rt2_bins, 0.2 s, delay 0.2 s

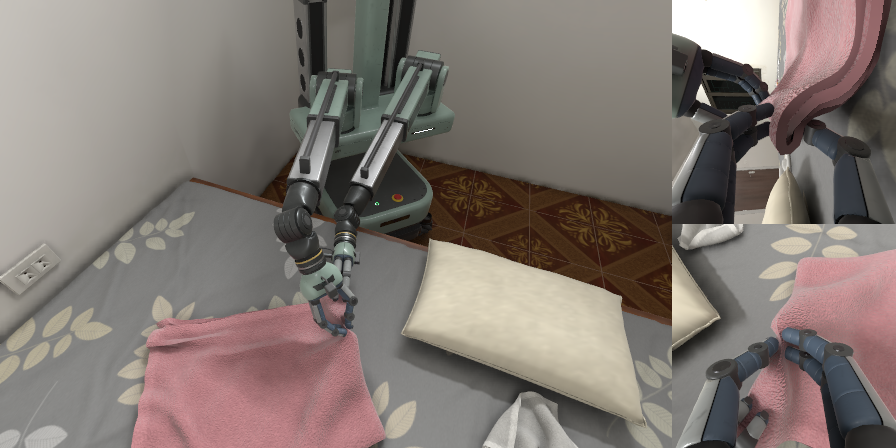R 769 -462 106, 59 19 -78, 17 -98 -11, 3, tips 0 -14 146, 12 6 147, -12 6 147. L 689 -431 73, 88 -47 -10, -9 5 -99, 20, tips 0 19 145, 12 -18 147, -12 -18 147. Camera 1068 -612 775, -63 28 -73, 39 92 1

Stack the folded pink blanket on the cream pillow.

0 128 128 128 128 128 128 255 128 128 128 128 128 128 128 128 128 127 129 125 128 128 128 255 128 125 128 128 132 128 128 130 128
